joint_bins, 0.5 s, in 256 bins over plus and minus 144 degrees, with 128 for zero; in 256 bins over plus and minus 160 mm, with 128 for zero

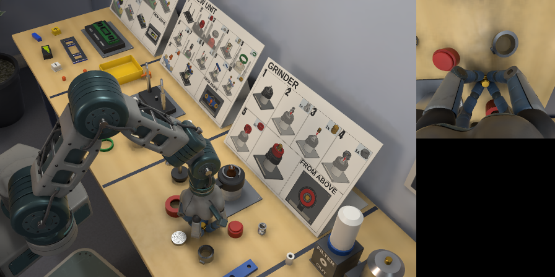R joints 108 -77 28 116 0 35 -145, 311 -337 819, 0 0 -100, -41 91 0, 15, tips 0 -18 157, 17 0 156, 0 17 156, -17 0 156. Torso joints 569. Base. Camera -221 -796 1845, 54 45 -71, 64 -77 0

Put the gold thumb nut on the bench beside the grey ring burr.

128 128 128 128 128 128 126 36 128 117 132 142 130 134 130 142 134 113 130 135 128 128 128 128
